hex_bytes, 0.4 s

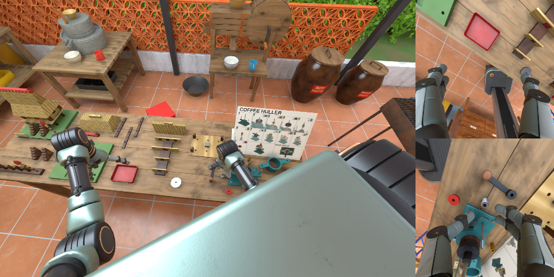R 82 815 317, 1 100 2, -44 -1 90, 36, tips 0 -27 145, 12 26 146, -12 26 147. L -428 669 269, 0 100 0, 90 0 44, 126, tips 0 75 145, 12 -74 147, -12 -74 147. Base. Head -26 57. Camera 1680, 0 84 54, 100 0 0

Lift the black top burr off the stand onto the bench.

4F969855F75B5F969F7CC8007578018008B88018008B17FE8017FB801800800800000800800800800800800800800800800800800800800
